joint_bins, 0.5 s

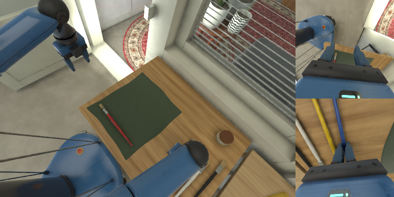R joints 10 9 63 0 -72 -11, 456 -283 14, 0 0 -100, -2 100 0, 12. L joints 8 -9 110 0 -101 -93, 375 259 160, 0 0 -100, 100 9 0, 60. Torso joints 842. Base. Camera 293 -200 679, 35 27 -90, 76 -65 9

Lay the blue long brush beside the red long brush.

128 123 147 128 114 127 24 128 128 128 128 128 128 163 128 128 128 128
